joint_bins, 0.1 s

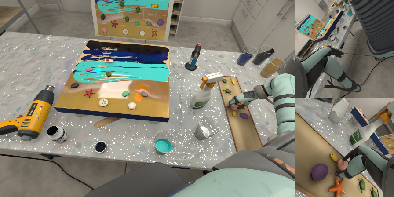R joints -4 47 38 64 121 -121 -60, 254 -598 19, 0 1 -100, 51 86 1, 25, tips 12 14 105, 12 65 105, 5 36 62. L joints -21 68 21 90 139 -99 -53, 270 517 101, -7 -3 -100, -41 91 0, 81, tips 13 16 100, 18 -95 101, 3 -95 102. Torso joints 255. Base. Head -25 50. Camera 117 -32 610, 49 -27 -83, -42 -91 5

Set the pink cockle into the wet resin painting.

128 128 128 128 128 128 128 68 128 130 128 128 126 128 128 128 128 128 128 128 128 128 128 128 255 128 128 128 128 128 128 128 128 128 128 128 128 128 128 128
